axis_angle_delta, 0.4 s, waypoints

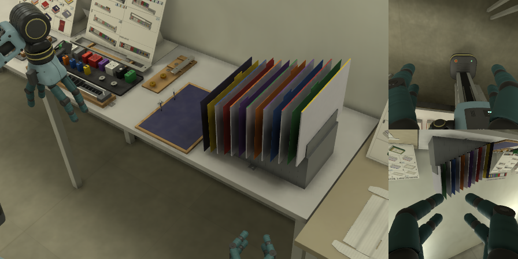R 522 -326 192, 97 24 0, -24 97 0, 32, tips 19 -22 131, 19 26 131, -19 26 132, -19 -26 132. L 476 168 494, 0 0 -100, 0 -100 0, 112, tips 19 66 131, 19 -66 131, -19 -66 131, -19 66 131. Base. Camera -133 -596 1211, 63 40 -67, 48 -87 -7

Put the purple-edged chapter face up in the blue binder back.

right gripper: 1.0; thumb: 0.0 1.0 0.0; index: 0.0 -1.2 0.0; middle: 0.0 -1.3 0.0; ring: 0.0 1.3 0.0
left position: 0.0 0.0 0.0; rotation: -0.74 -0.66 0.16 0.1
